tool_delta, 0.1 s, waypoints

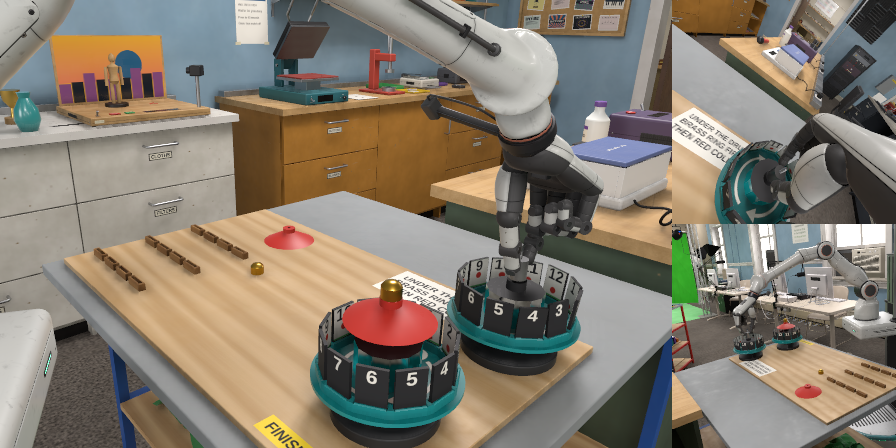R 268 301 711, -2 100 0, 74 2 68, 13, tips 20 42 176, 23 91 178, 10 63 99, -14 59 88, -31 58 79. Base. Camera 465, 1 34 94, 100 -2 0

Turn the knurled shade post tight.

R499500499500498500493t485506500i515495500m500500499r500500500l501500500 B499500500
